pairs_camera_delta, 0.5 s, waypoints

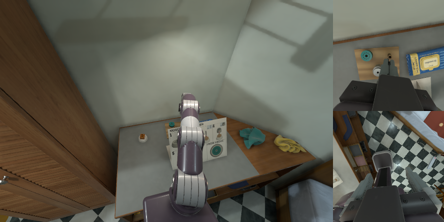R 398 466 222, 0 73 68, 22 66 -71, 94. L 146 28 1035, 3 54 84, 99 8 -9, 6. Base. Head 77 43. Camera 873, 0 -73 -68

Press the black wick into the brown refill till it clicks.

R: position x=-1 y=+0 z=+0 rotation rx=+0.1 ry=+0.0 rz=+0.0 | L: position x=-176 y=+49 z=-59 rotation rx=-0.9 ry=-9.7 rz=-8.8 grip=-6 | base forward=+0 left=+0 turn_left=+0.0
